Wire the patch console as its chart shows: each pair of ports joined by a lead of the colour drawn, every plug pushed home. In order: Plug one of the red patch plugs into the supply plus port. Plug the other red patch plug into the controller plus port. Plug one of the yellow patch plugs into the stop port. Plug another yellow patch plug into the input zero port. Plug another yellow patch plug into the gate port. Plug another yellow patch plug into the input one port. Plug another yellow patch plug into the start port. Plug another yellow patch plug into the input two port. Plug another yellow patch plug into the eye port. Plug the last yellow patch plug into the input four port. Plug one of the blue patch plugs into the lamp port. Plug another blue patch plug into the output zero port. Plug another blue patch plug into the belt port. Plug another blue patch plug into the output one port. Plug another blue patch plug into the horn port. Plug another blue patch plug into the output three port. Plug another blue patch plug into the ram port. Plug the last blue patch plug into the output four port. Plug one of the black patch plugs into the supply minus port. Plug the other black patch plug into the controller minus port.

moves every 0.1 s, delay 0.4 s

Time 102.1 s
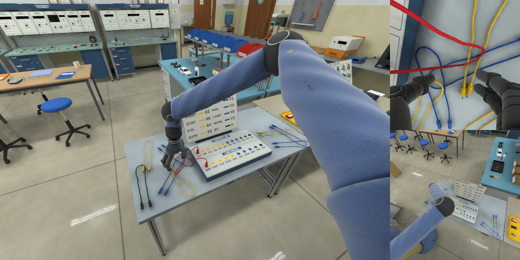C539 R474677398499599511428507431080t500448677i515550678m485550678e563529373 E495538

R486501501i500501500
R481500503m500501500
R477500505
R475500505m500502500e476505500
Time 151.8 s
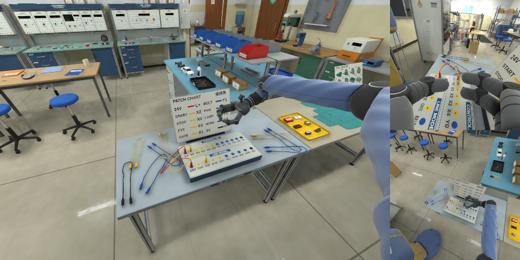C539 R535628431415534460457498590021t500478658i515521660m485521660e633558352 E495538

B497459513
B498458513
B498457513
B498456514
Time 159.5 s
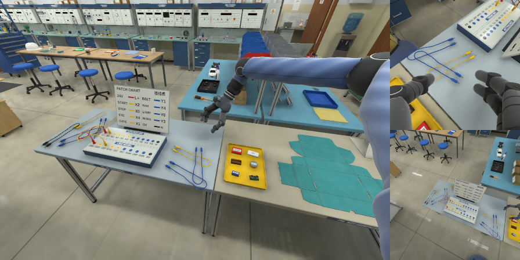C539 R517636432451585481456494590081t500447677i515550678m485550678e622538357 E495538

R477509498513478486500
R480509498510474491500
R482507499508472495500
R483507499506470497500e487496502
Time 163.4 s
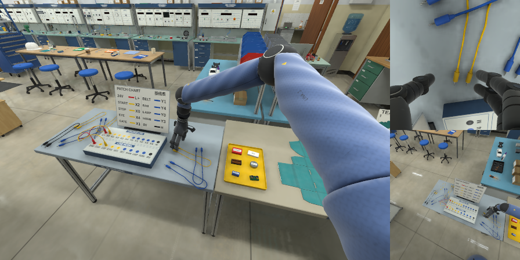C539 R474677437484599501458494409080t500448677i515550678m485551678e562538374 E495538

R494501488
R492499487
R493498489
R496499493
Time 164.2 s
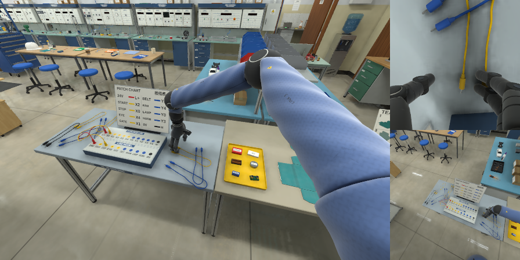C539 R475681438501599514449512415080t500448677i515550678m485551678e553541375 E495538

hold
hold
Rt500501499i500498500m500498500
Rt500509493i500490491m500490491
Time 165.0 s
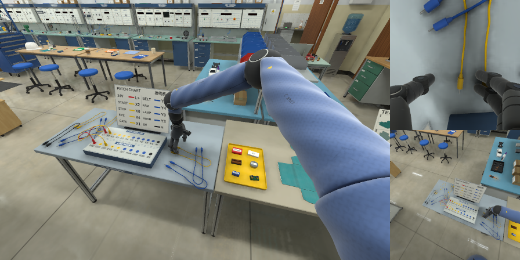C539 R475681437501599513449512415080t500448677i515550678m485550678e554541375 E495538

Ri500491498m500491498
Rt500503499
Rt500503500i500495500m500495500
Rt500506500i500495500m500495500
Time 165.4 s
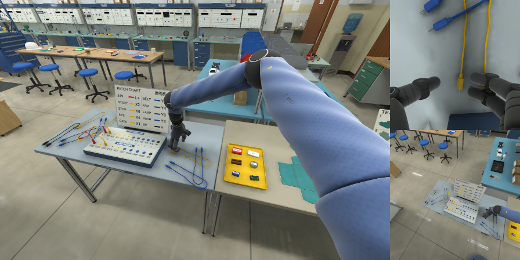C539 R475681437501599513449512415051t500461664i515535663m485535663e553541375 E495538

Rt500506500
Rm500498500
Rt500504500
Rt500499500i500499500m500499500
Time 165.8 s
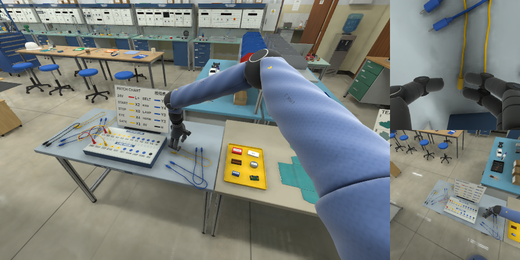C539 R475681437501599513449512415033t500469658i515525660m485525660e553541375 E495538

Rt500501499i500498499m500497499
R499499499499500501500t500500499i500499500m500499500
R499501499498499503500t500503500i500501500m500501500
R499503498497499505500
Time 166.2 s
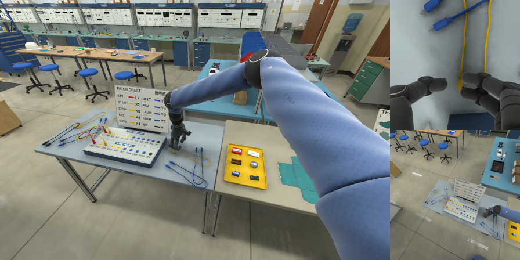C539 R475681437501599513449512415023t500476659i515521660m485521660e553541375 E495538

R498504497495500508500
R498505497494500510500
R498506497494500510500
R498506498495500509500
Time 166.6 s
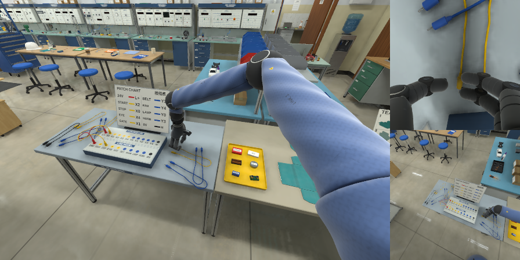C539 R474682437498599511450509414021t500477658i515520660m485520660e555542375 E495538

R498506498497500507500
R498506498498500504500
R499504498
hold
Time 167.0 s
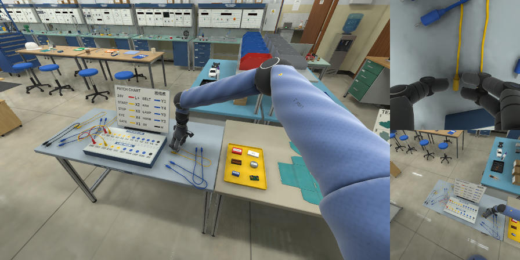C539 R473685436485599503449495414021t500478658i515521660m485521660e563547375 E495538

R499500498
hold
hold
Rt500501500i500498500m500499500
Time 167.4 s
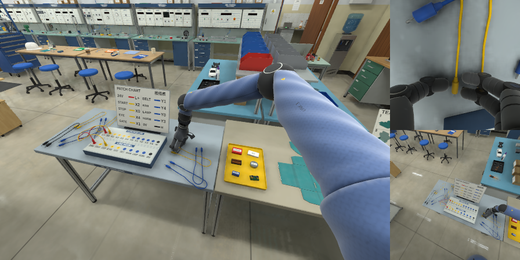C539 R473687436480598500450490414021t500478658i515521660m485521660e567551375 E495538

Rt500504500i500495500m500495500
hold
Rt500504500i500495500m500495500
Rt500503500i500495500m500495500
Rt500503500i500495500m500495500
Rt500503500i500495500m500495500
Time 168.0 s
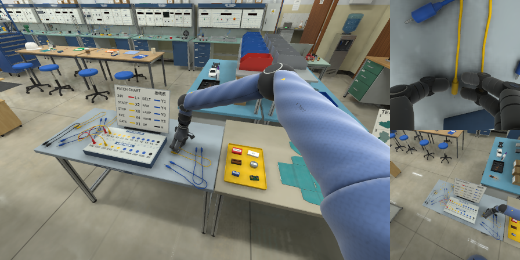C539 R472688435480598500450490414018t500479658i515520660m485520660e567552375 E495538

Rt500504500i500495500m500495500
Rt500499500i500495500m500501500
Rt500503498i500498499m500497498
Ri500498499m500496498
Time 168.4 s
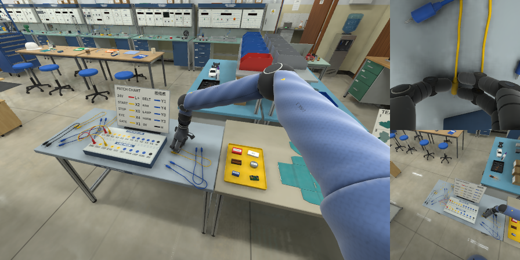C539 R472688435480598500450490414008t500483658i515513660m485514660e567552375 E495538

hold
Rt500504499i500498499
Rt500505498i500497498m500495498
hold
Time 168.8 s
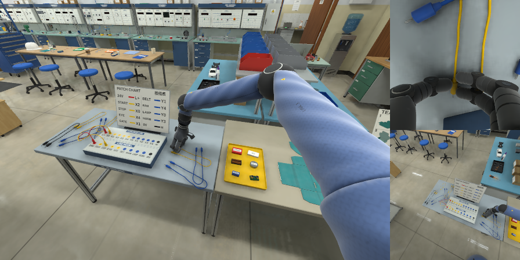C539 R472687436480598500450490414005t500484659i515510660m485512660e567552375 E495538

hold
hold
Rt500506497i500496498m500493497
hold
Rt500507496i500495497
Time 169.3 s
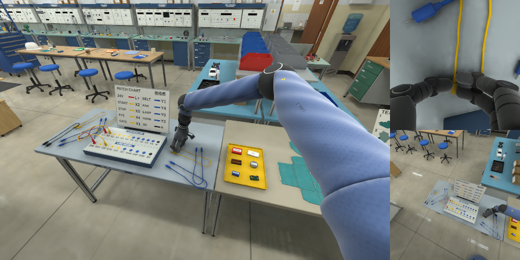C539 R472687436480598500450490414004t500485658i515510660m485512661e567552375 E495538

hold
Rt500508496i500495497m500492496
hold
Rt500509495i500494497m500491496
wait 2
R500497499t500511494i500493497m500490495
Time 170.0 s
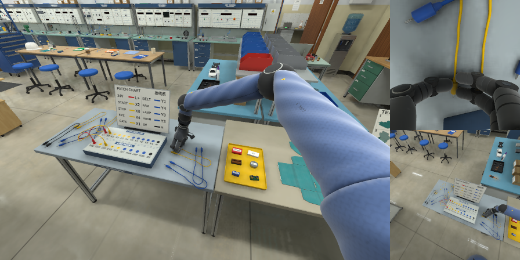C539 R472687436480598500450490414004t500485658i515510659m485512661e567552375 E495538

R500494499
R499486499500501500500t500512493i500492496m500489494
R498477499500502499500e498487500
R495470499499506498500t500513492i500491495m500487493e491483499
R491467499497511496500
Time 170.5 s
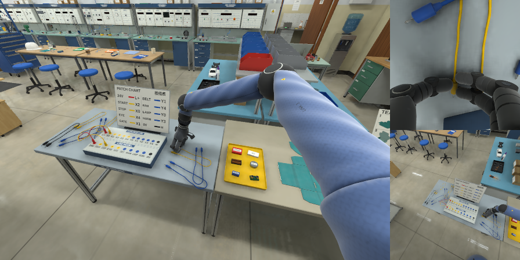C539 R473687435480598500450490414003t500485659i515509659m485512661e567551375 E495538

R487469498495517494500
R484469499494522493500t500514491i500490494
R483475498493526492500t500515491m500486492
R483477499492527492500
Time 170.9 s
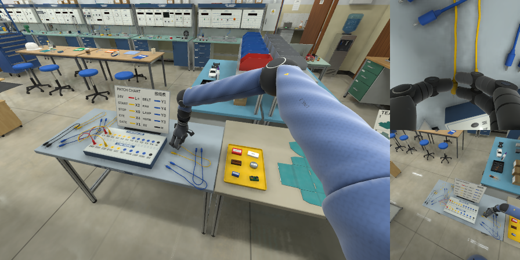C539 R472679436481598501446490416003t500485659i515509659m485513661e567546375 E495538

R483477498490528493500
R483477498490528494500e456502498
R483477498489528495500e457494496
R482476497489528496500e458490494
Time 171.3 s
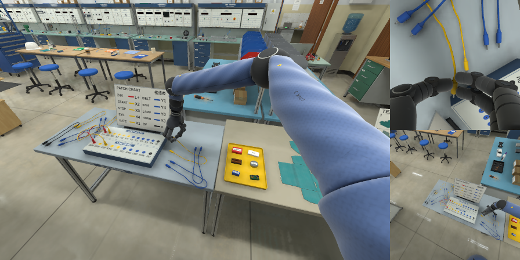C539 R466665435490599497422490438003t500485659i515509659m485513661e557540375 E495538

R482478497489528498500e463495494
R482479498489528499500e469498494
R481482498489528501500e478502496
R479484498489528502500e488509499
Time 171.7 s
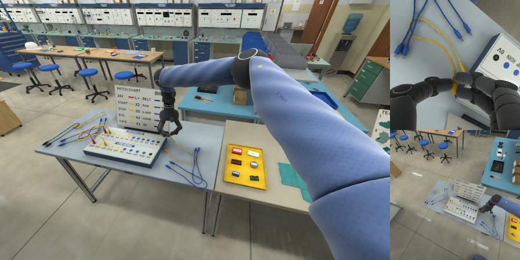C539 R459658434494599484403491478003t500485659i515509659m485513661e541541374 E495538

R478485497489528504500e499511501
R477488496490528505500e513518504
R477489496490528506500e527524508
R478489496491528507500
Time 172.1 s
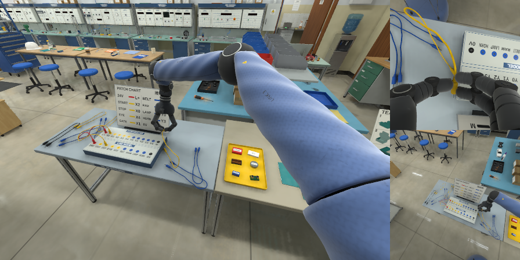C539 R451648434486595472403492523003t500485659i515509659m485513661e531537372 E495538

R478487496492529509500
R478487496493529510500
R478488496494528510500
R476489496495527511500
